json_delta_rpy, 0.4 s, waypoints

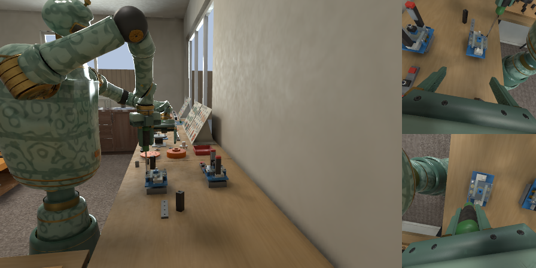R 337 4 990, -3 6 -100, 89 46 0, 29. L 398 241 940, 0 -71 -71, -100 0 0, 100. Base. Camera 455 -958 1216, 11 97 -20, 99 -11 1

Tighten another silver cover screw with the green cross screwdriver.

{"right": {"position": {"x": 0.8, "y": -0.4, "z": -0.4}, "rotation": {"roll": -0.5, "pitch": -0.5, "yaw": -5.5}, "grip": 0.00}, "left": {"position": {"x": -0.3, "y": 0.8, "z": -0.4}}, "base": {"forward": 0.1, "left": 0.1, "turn_left": 0.0}}
